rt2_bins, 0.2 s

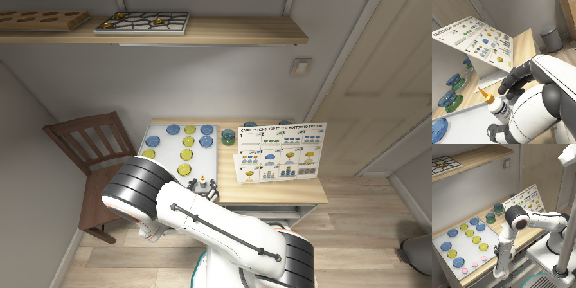R 410 219 50, 92 -17 -36, -18 -98 0, 65, tips 21 23 177, 33 109 178, 9 110 178, -14 57 94, -30 55 85. Base. Head 0 50. Camera 17 159 828, 64 0 -77, 0 -100 0

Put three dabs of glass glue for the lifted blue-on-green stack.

0 128 128 128 128 128 128 137 128 130 128 128 126 128 128 126 128 128 128 128 128 128 128 128 128 128 128 128
